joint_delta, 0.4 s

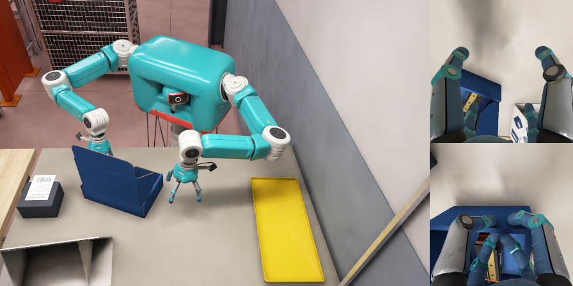R joints 77 39 -68 102 76 -90 -62, 468 -110 76, 15 0 -99, -74 66 -11, 13, tips 0 -19 122, 21 0 122, 0 7 108, -9 0 123. L joints 73 64 -53 102 -86 96 135, 474 266 165, 4 -9 -99, 16 98 -8, 118, tips 0 66 125, 65 0 125, 0 -65 125, -65 0 125. Torso joints 441. Base. Camera 1076 605 1061, -67 -26 -70, -43 90 7

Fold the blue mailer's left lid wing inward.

R523520518513533474474527t500489501i511500501m500522512r478500499 L467519535503518446382493t500495498i497500498m500504498r503500498 B500500500
